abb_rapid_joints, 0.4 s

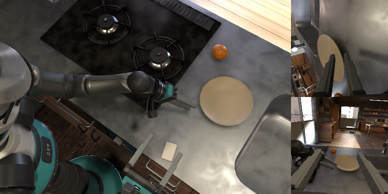R joints -5 15 0 142 -121 56 -25, 379 -35 1117, 67 74 -7, 74 -67 -3, 80. L joints 9 19 -11 109 22 -62 90, 509 146 914, 74 -23 -63, -60 19 -77, 19. Torso joints 305. Camera 336 -231 1917, 2 40 -92, 99 -16 -5
T_ROB_R: MoveAbsJ [-5.4,14.8,-0.3,142.0,-120.6,55.9,-24.8], vmax, fine, tool0;
T_ROB_R: g_MoveTo 80.0;
T_ROB_L: MoveAbsJ [9.3,18.9,-11.3,108.8,21.9,-62.4,90.2], vmax, fine, tool0;
T_ROB_L: g_MoveTo 18.9;
Set_torso [304.6];

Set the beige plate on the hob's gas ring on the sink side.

T_ROB_L: MoveAbsJ [12.1,21.6,-9.4,98.9,28.8,-56.2,84.1], vmax, fine, tool0;
